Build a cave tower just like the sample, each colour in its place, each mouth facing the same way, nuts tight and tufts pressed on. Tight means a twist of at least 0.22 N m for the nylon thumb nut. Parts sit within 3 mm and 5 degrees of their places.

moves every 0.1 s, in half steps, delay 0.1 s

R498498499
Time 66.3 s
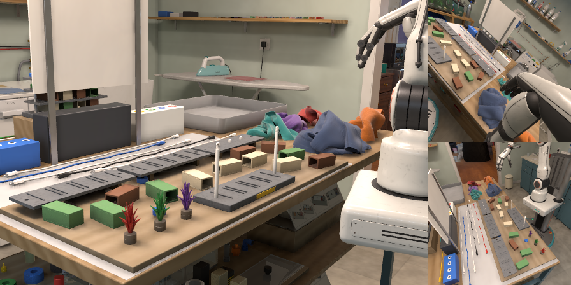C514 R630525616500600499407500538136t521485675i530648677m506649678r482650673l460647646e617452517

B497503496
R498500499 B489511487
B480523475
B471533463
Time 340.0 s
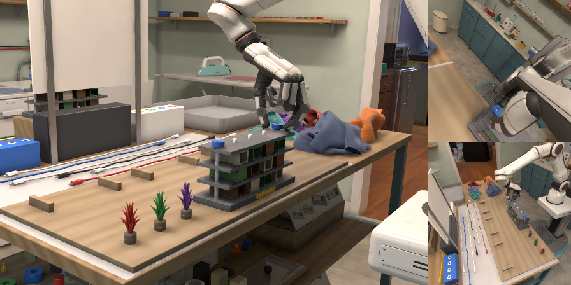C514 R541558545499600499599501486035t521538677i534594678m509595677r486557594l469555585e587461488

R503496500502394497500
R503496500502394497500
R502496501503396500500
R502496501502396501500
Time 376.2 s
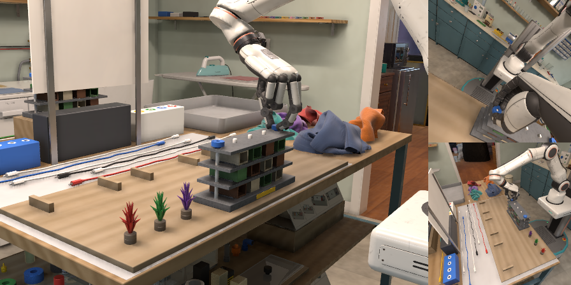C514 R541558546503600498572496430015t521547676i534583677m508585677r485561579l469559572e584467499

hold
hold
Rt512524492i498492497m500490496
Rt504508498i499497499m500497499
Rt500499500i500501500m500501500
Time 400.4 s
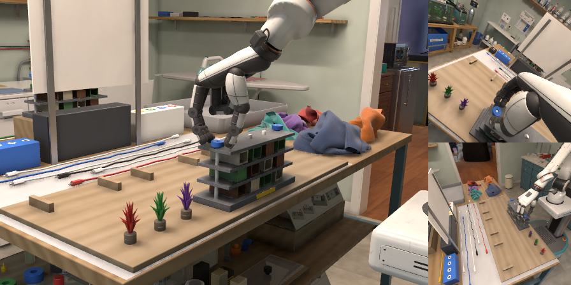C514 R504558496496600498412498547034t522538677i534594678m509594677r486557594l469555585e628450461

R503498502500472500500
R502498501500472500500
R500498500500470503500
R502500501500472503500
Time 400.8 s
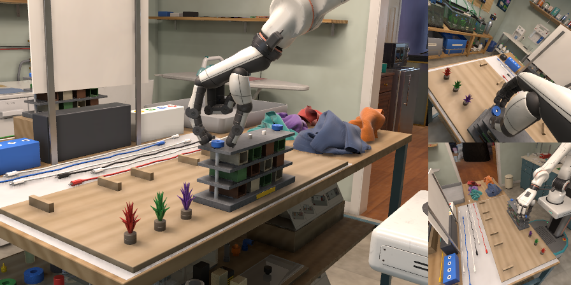C514 R504558496496600498404497526034t522538677i534594678m509594677r486557594l470555585e626450460

R502500501500472500500
R502498501500472500500
R502498501499470502500
R502500501500462503500
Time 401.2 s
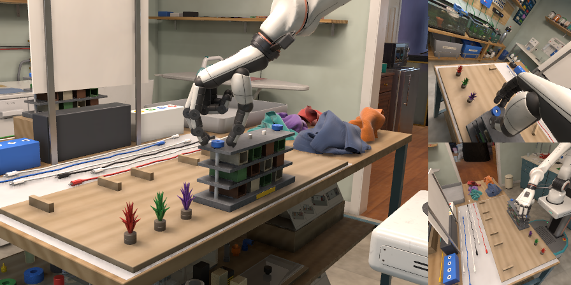C514 R504558496496600498400496505034t522538677i534594678m509594677r486557594l470555585e623450462

R502500501502454501500
R502500501502450501500
R502500501500452500500
R503500502500460500500
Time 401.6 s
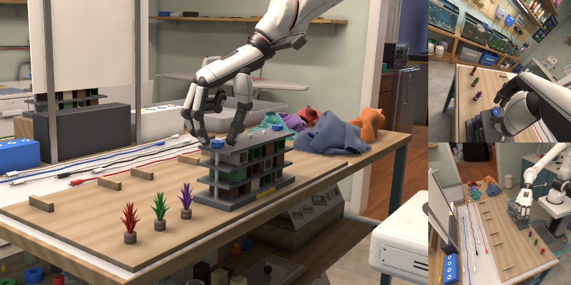C514 R504558496495600499405495470034t522538677i534594678m509594677r486557594l470555585e616450466

R504502501500470500500
R504504498
R503506500498496499500
hold
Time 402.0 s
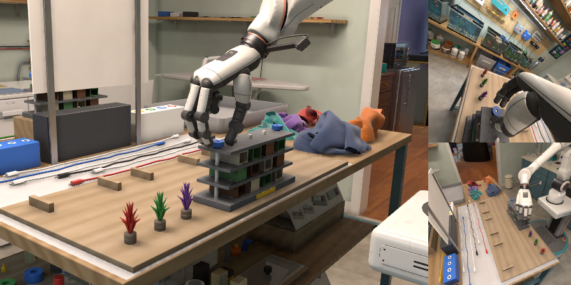C514 R504558496495600498411495454034t522538677i534594678m509594677r486557594l470555585e612451468

hold
R503502500t500501500i500499500
Rt500507500i500493500m500495501
Rt500512500i500488500m500489501
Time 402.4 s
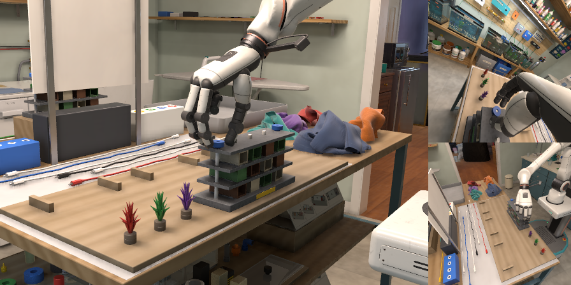C514 R504558496496600498412495454031t521539677i534591678m509593678r486557594l470555585e612451468

Rt500513500i500489500m500488500
Rt500501499m500494499
Rt500506498i499498499m499497498
Rt501511496i499497498m499496497r500501497l500501498
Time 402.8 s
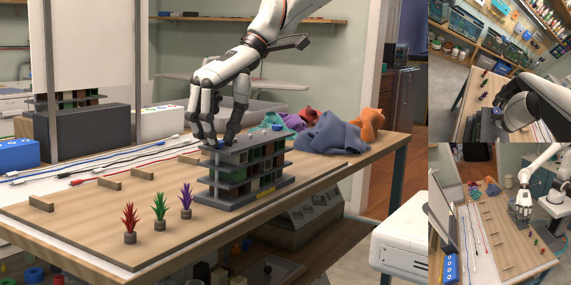C514 R504558496496600497412495454020t521543677i534583679m509585679r486557594l470555585e612451468

Rt501516496i499496498m499495497r500500496l501500496
Ri499495498r500500496l501501496
Rt501514497m500494498r500500496l501501496
Rr500500496l501501496
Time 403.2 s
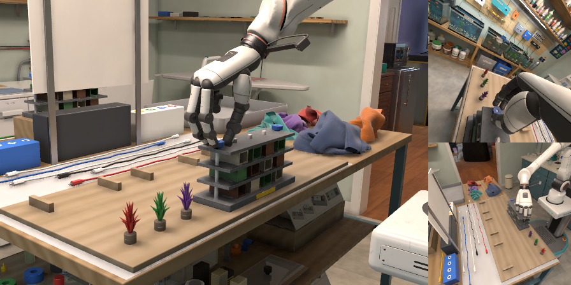C514 R504558496496600497412495454018t521545677i534583678m509585678r486557589l470556580e612451468

Rr500501496
Rr500501496l500501497
Rr499501496l500501497
Rt502522493i498490497m499490496r499501497l500501497
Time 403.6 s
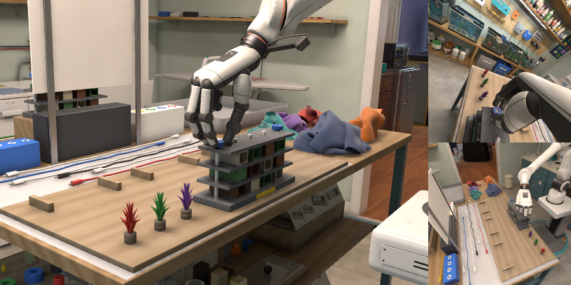C514 R504558496496600498412495454018t521545677i534583678m509586678r486558583l470558575e612451468

Rt503532488i497486495m499485493r499502498l500501498
Rt503533488i497485495r500502498l500501498
R500502500500502500500m499484493r500502498
R500502500500512500500
R500502500500524500500r499501499
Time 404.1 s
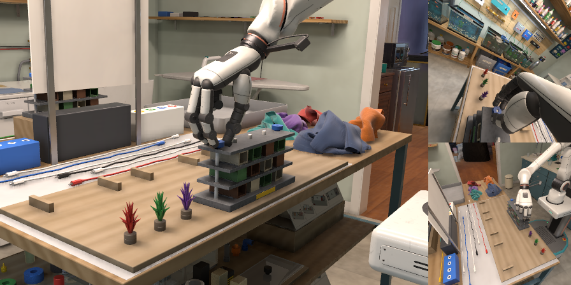C514 R504558496496600498410495457016t521546677i533582678m508585678r486560580l469559573e613451468

R500500500502532501500
R500500500502536501500
R499500502502536501500
R499500502502536501500
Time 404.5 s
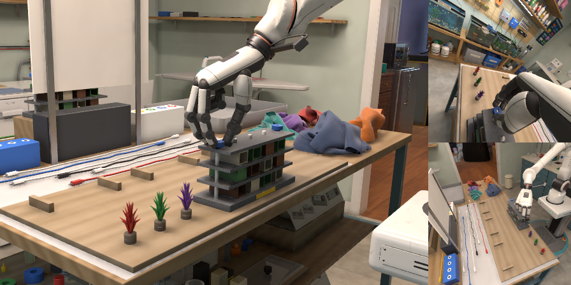C514 R504558496496600499402496481015t517546676i533580678m508585678r485560580l469559573e619450464

R500500503502536501500t509531490i498489496m500484493r500501499
R499500502502534501500
R500500503502534501500t512529490m500485493
R500500503502534501500
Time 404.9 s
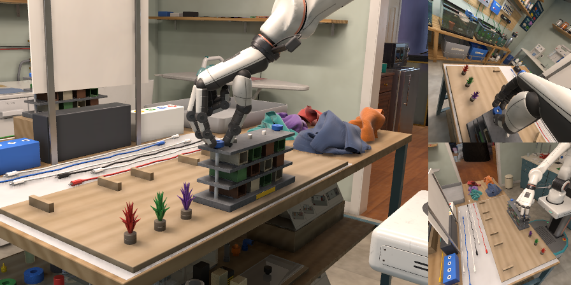C514 R504559496496600500400496506014t514547676i534579677m509586678r486561580l469559572e625450461

R500500503502532501500t514526492i497492497
R500500503500528500500t515526492
R500500503500528500500t515525492
R500500503500528500500t516525492
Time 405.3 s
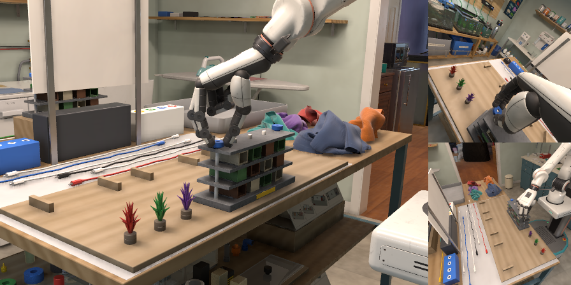C514 R504559496496600501404496528015t514547676i534579677m510586678r486561580l469559572e627450460

R500500503502528501500
R500500503501530498500t517526492
R500500503501532498500
R500500503500534500500
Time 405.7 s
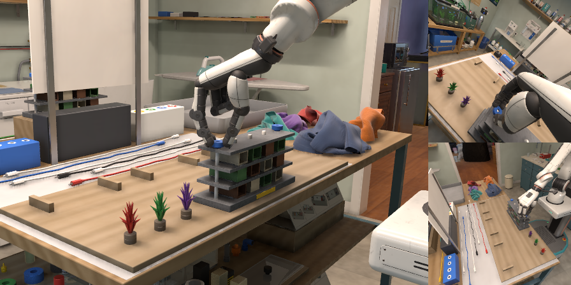C514 R504559496496600502412496547015t515547676i534579677m510586678r486561580l469559572e628450461

R500500503500536500500t518527491
R500500503500538500500
R502500504500536500500
R501500506501534498500
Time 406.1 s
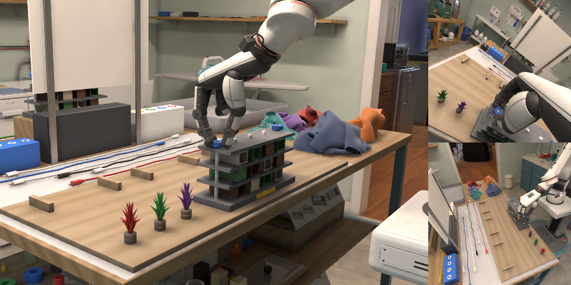C514 R503558495496600503426495567012t525549676i533577677m510588679r486561580l469559572e626450462

R505500506501522498500t506525491m498480491
R508502506t493518493i499494497m498484493
Rt492518493i499493497m498484493
hold
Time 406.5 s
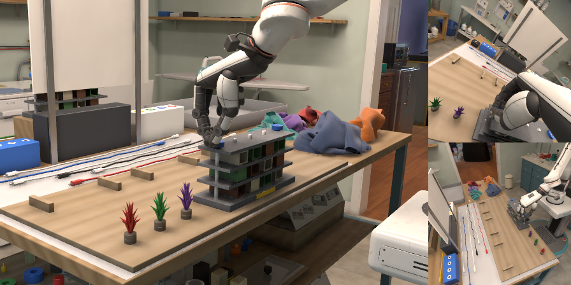C514 R503558495496600503432495574001t531558674i532575676m508586679r486561580l469559572e624450462

Rt495516494i499494498
Rt493507497i500501500m500491496r500499502l501499502
Rt491492501i501512502m500501498r500497509l501497508
Rt490482503i502516502m500507499r500499509l500499508
Rt489481503i501516502m500508500r500499505l500499505
Rt488482503r500500503l500500502
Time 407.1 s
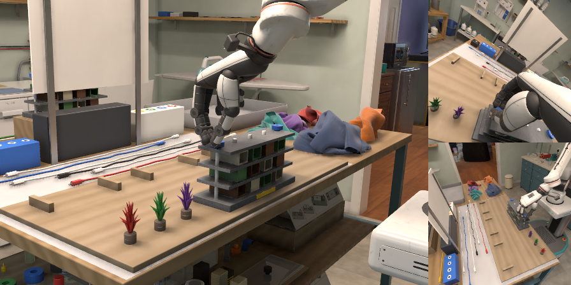C514 R503558496496600504433495574021t528547676i534588678m509591677r486559588l469557580e624450462

Rt494492500m500502500r500500503l500500502
Rt498497500r500500503l501500502
Rr500500502l501500502
Rt501499500r500499502
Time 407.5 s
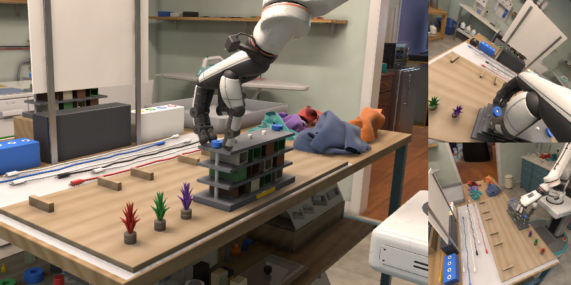C514 R504558496497600504433495574036t519537676i534594678m509594678r486558592l470557583e624450462

Rt501500500l500499501
hold
Rt502500501r500499501l501499501
R502500501500498500500
R504496505496488502500t502500501
R504494508495476504500t502500500
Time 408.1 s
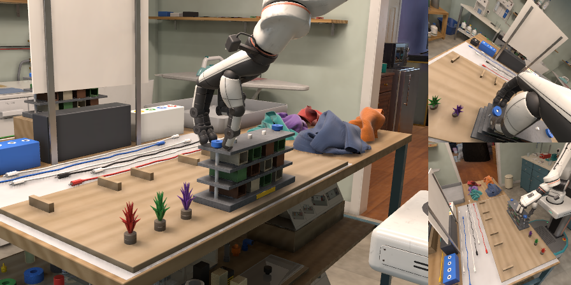C514 R504558496497600502430496571036t521538677i534594678m509594678r486557594l470555585e625450462

R505494506498468503500t501501500
R503496502502466501500
R502498501502464501500
R502498501500466500500
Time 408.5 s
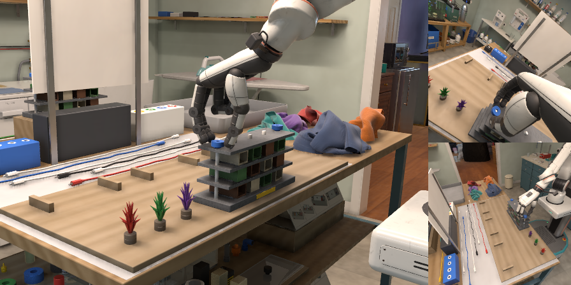C514 R504558497496600501414496551035t522538677i534594678m509594678r486557594l470555585e628450461

R502496504500470500500
R500496503502472501500
R502498501502474501500
R502500501500474500500
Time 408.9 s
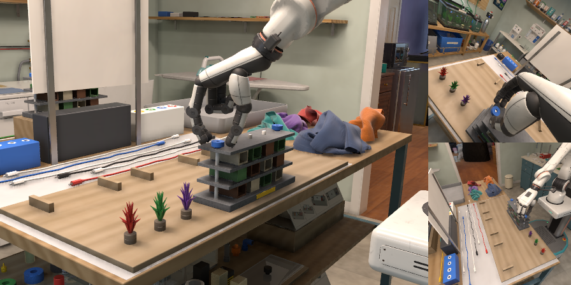C514 R504558497496600501405496531035t522538677i534594678m509594678r486557594l470555585e628450460

R502500501499472502500
R501500498499472502500
R501500498500482500500
R501504498500494500500
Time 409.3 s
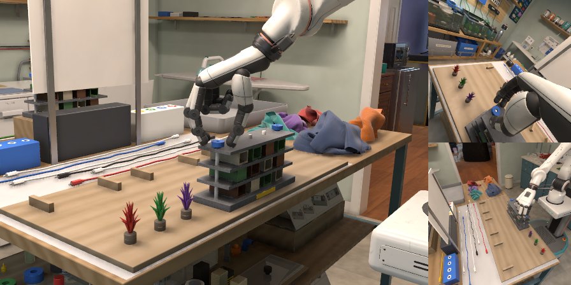C514 R504558497496600501401496513035t522538677i534594678m509594678r486557594l470555585e626450461

hold
hold
Rt500506500i500495500m500496500
Rt500511500i500489500m500490500
Rt500514499i500487500m500488500
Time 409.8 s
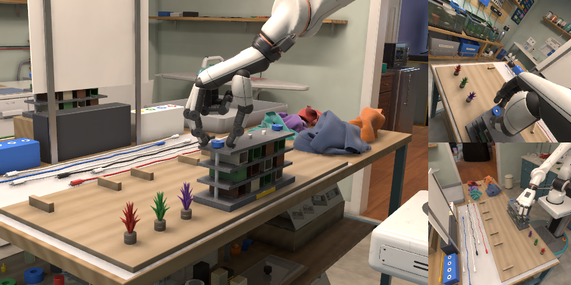C514 R504558496496600501401496513029t521541677i534591678m509592678r486557594l470555585e626450461

Rt500503499i500499500m500500499
Rt500505498i499501499m500501499r500500498l500500498
Rt501510496i499500498m500499498r500500496l501500496
Rt501511497i499497499r500500496
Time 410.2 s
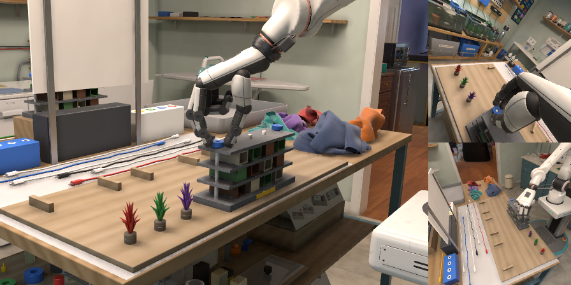C514 R504558496496600501401496513020t521545677i533586678m509588677r486557593l470555583e626450461

Rt501512497i499496499m500496499r500500496l501501496
Rr500500496l501501496
Rr500501496
Rr500501496l500501497
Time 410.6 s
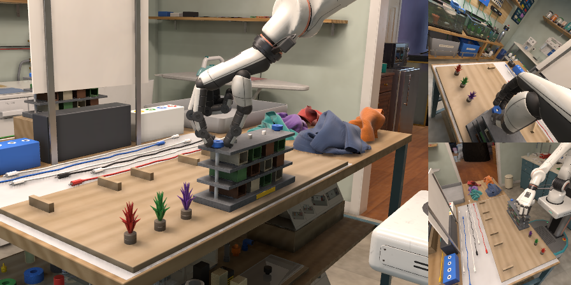C514 R505559496496600501401496513019t521546676i533585678m509587677r486557587l471556578e626450461

Rt501517495i499493498m500494497r500501496l500501497
Rt503527491i499489496m499489495
Rt503530489i498487496m499488495r499501497l500501498
R499500502499502502500t503531489m499488495r499502498l500501498
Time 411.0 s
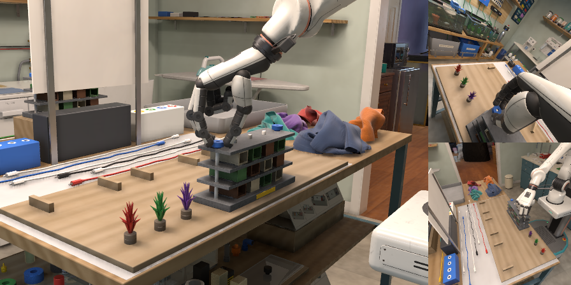C514 R505559496496600501401496513017t521547676i534584677m508586677r486558583l470557575e626450461

R499500502500506500500r499502498l500501498
R499500502502516501500i498487495r500502498l500501499
R499500502502524501500r500502498l500501499
R499500502500526500500
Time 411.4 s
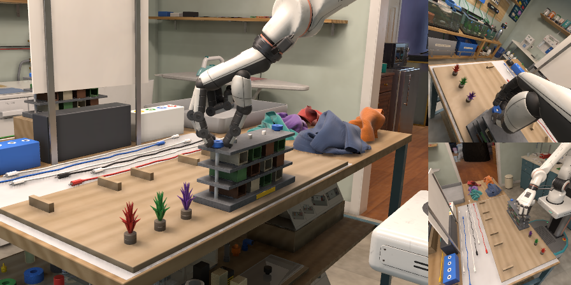C514 R505559496496600501402496521015t520548676i534584677m508585676r486560580l469559573e627450460

R499500502500528500500
R499500502502528501500
R498500503502528501500t508530489i497489496m500488495
R498500503500530500500
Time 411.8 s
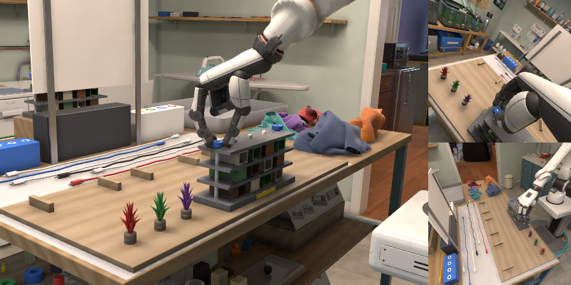C514 R504559496496600502409496540015t516548676i534582677m508586677r486561579l469560572e628450460

R499500504500532500500t511530489
R499498504502536501500
R499498504502540501500t515530489m499486494
R500500507500540500500
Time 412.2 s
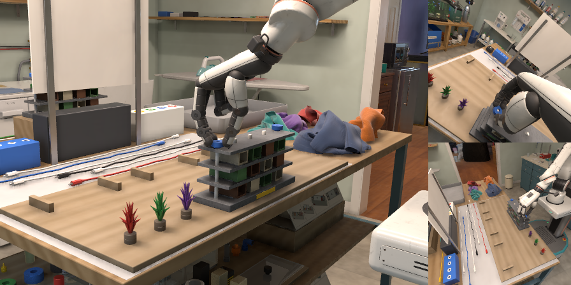C514 R504559496496600502421495561015t512549675i534582677m509588677r486561579l469560572e627450462

R500500507501532498500t519530490m499485494
R501500506501518498500t521530490
R502500507t522531489
hold
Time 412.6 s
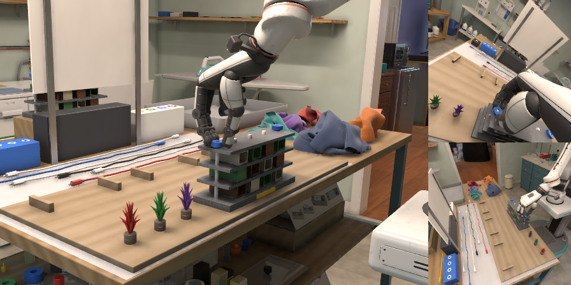C514 R504559496497600503432495573015t511548675i534582677m509587677r486561579l469560572e624450462

Rt522531489i497488496
Rt512518495i498493498m500494497
Rt500502500i500499500m500501500
Rt499499500i500500499m500502501
Rt500499500i500501500m500502501
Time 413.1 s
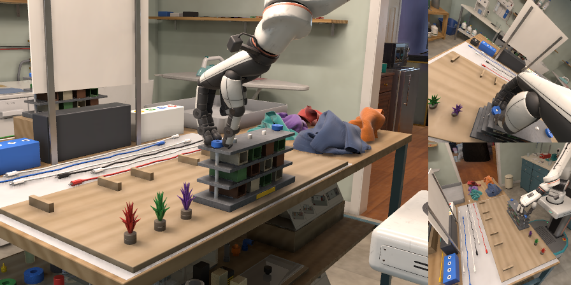C514 R504558497497600503433495574017t512547676i534584677m508585677r486561579l469560572e624450462

Rt501499499i500502500m500503500
Rt501498500i500503500m500503500
Rt505492500i500508500m500508500r500499502l500499502
R500498500t509491501i500507501m501506501r500497509l501497507
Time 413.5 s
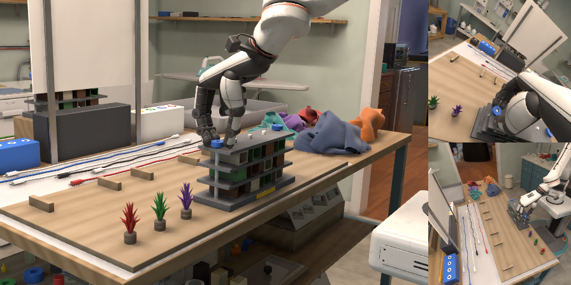C514 R504559497497600503433496574022t511544675i534587677m508589677r486561579l469560572e624450462

Rt510492501i500505501r500499507l501498505
Rt509496501r500499504l501498508
Ri500501500r500500503
Rt504499500l501498504
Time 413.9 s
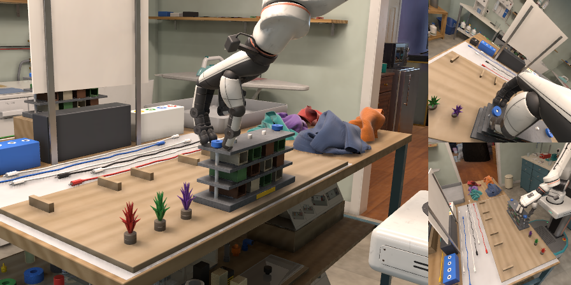C514 R504558497497600503433496574037t523536677i534593678m509594678r486558587l469556581e624450462

Rt502501500r500500503l501500502
Rt501501500r500500503
Rt500502500r500500503l500500501
R498494499t499495500i499507500m500507500r500499502
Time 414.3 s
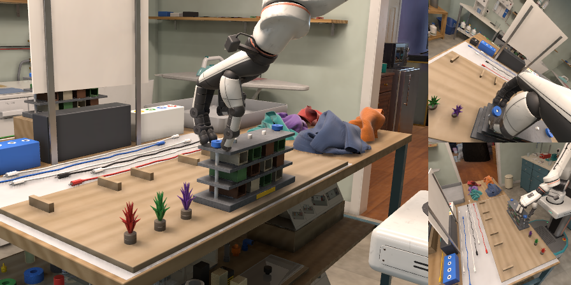C514 R504558496497600503433496574037t525536677i534593678m509594678r486558592l470556584e624450462

R493482492500496500500t498492500i499509500m500508500r500499502
R485480479498490499500t497494500i500507500
R475492464498484499500t497499500
R461512452498478499500
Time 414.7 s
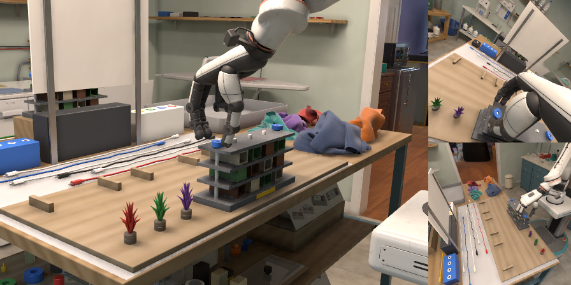C514 R501556493498600503429496571051t523530677i534602678m509602678r486557594l469555584e623450462

R451524442498472499500
R449534435498468499500
R447536434497468500500
R447536434497470500500
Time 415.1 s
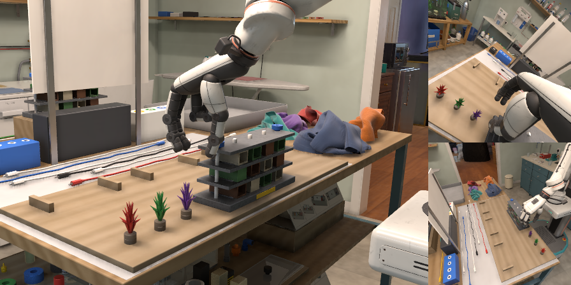C514 R491562480499600502416498554050t521531677i534602678m509602678r486557594l470555584e612451463

R447536434497470500500
R453536438497472500500
R462532450497476500500
R475522467496484502500
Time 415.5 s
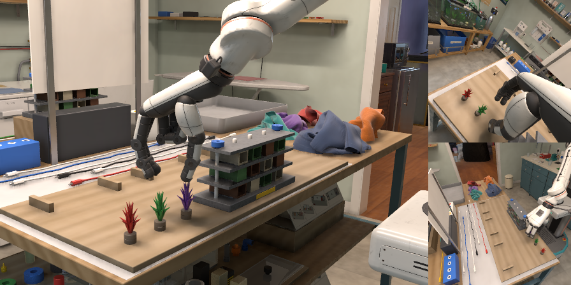C514 R479570466501600502406500534050t521531677i534602678m509602678r486557594l470555584e599453462

R489508484496492502500
hold
hold
hold
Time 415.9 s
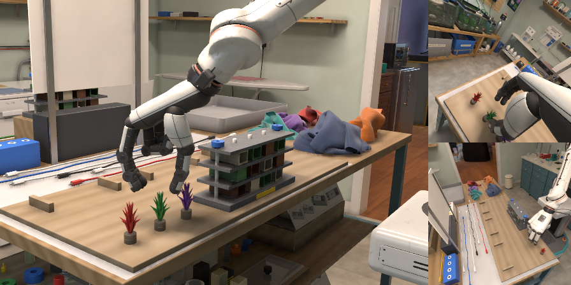C514 R477572462501600500404500529050t521531677i534602678m509602678r486557594l470555584e598453461

R507514500
R510532500
R508548499
R504556501
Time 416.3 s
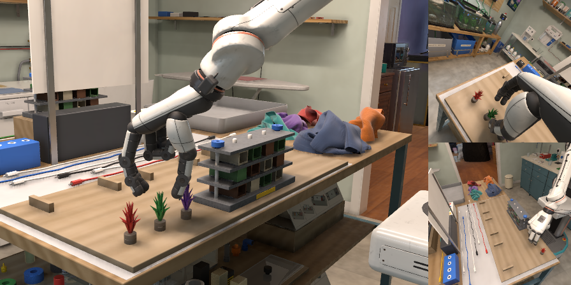C514 R478577462500600500404500529050t521531677i534602678m509602678r486557594l470555584e595454461

R504556501
R502544501
R502528501
R502516501
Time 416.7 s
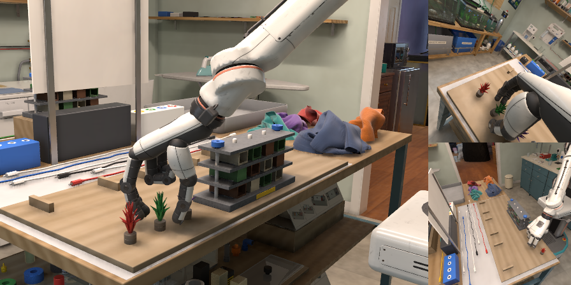C514 R478588462501600500404501529050t521531677i534602678m509602678r486557594l470555584e589456461

hold
hold
hold
Rt500504500i500498500m500497500
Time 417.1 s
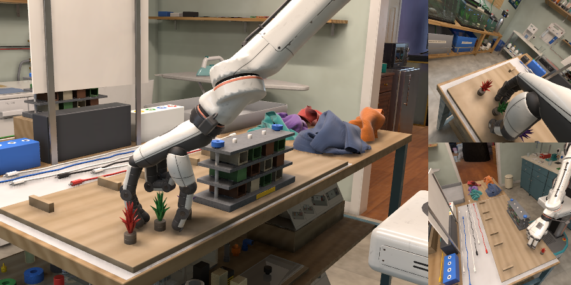C514 R478590462500600500404500529050t521531677i534602678m509602678r486557594l470555584e588457461

Rt500506500i500495500m500495500
Rm500495500
Rt500504500i500495500m500495500
Rt500504500i500495500m500495500
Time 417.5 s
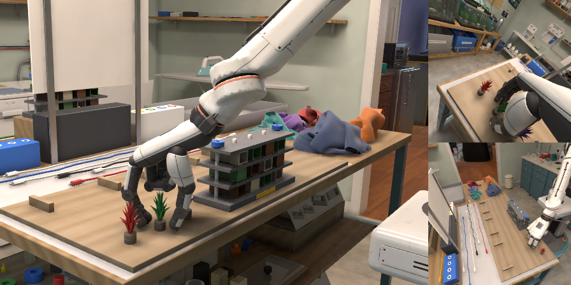C514 R478590462500600500404500529039t522537677i534597678m509596678r486557594l470555584e588457461

Rt500504500i500495500m500495500
Rt500504500i500495500m500495500
Rt500504500i500495500m500495500
Rt500504500i500495500m500495500
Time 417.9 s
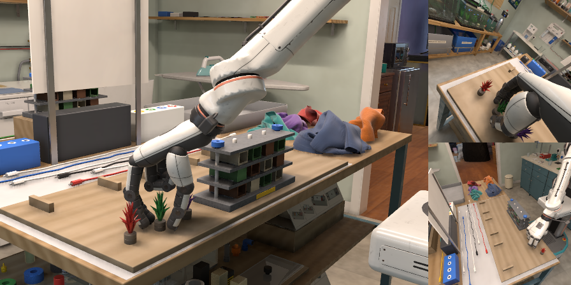C514 R478590462500600500404500529027t522542677i534590678m509590678r486557594l470555584e588457461

Rt500504500i500495500m500495500
Rt500504500i500495500m500495500
Rt500505500i500495500m500495500
Rt499501500i500495500m500495500
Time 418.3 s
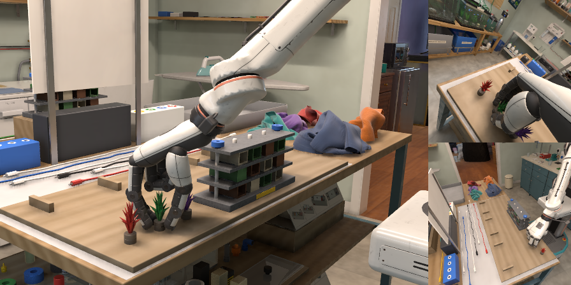C514 R478590462500600500404500529016t522546677i534584678m509583678r486557594l470555584e588457461

Rt499501500i500498500m500499500
Rt500508498i499498499m499497498r500500499l501500499
Rt501515496i499496498m499494497r500500496l501501496
Rt502519494i498493497m499492496
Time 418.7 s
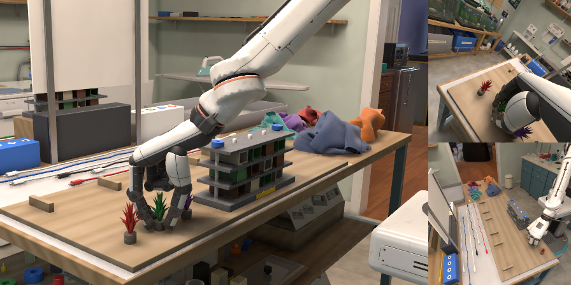C514 R478590462500600500404500529013t522547677i533581678m509582678r486557592l470556583e588457461

Rt501514496i499495498m500493497r500500496l501501496
R502498501t501511497i499496499m500494498r500500496l501501496
Rr500500496
Rt500511497r500501496l500501497
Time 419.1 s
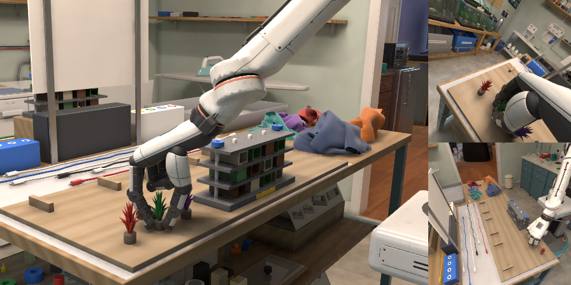C514 R478590462500600500404500529013t522548677i533581678m509583678r486557587l470557578e588457461

Rm500494497r499501496l500501497
hold
R505482504r499501496l500501497
R508456509
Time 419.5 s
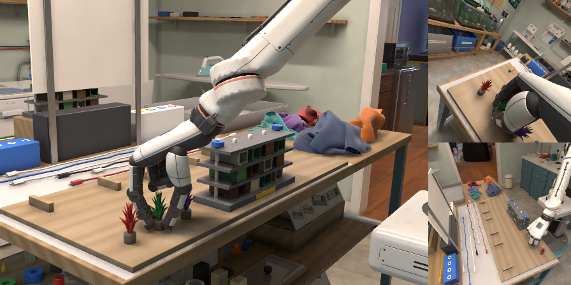C514 R478588462500600500404500529013t522548677i533581678m509583678r486558582l470558574e589456461

R519434524t500512496i499495498m500493497r500502498l500501498
R531424543t500514496i499494498m499492497r500502499
R538422556t501516495i499493497m499491496r500502499
R543426559500498500500
